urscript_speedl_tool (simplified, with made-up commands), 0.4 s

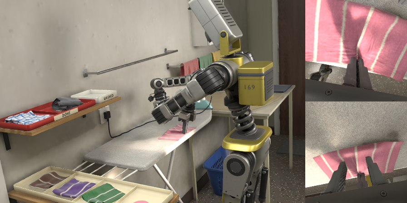R 24 561 1849, 18 98 -11, 54 0 84, 40. L 111 618 1788, -21 97 13, 54 0 84, 2. Base. Camera 1513, -2 24 97, 99 10 0

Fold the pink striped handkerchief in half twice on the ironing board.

right: speedl(in_tool([0.000, 0.000, 0.000, 0.00, 0.00, 0.00]), a=5)
right: rq_move(162)
left: speedl(in_tool([0.002, -0.002, -0.006, 0.01, -0.01, 0.00]), a=5)
left: rq_move(255)
set_base([0.000, 0.000, 0.000])
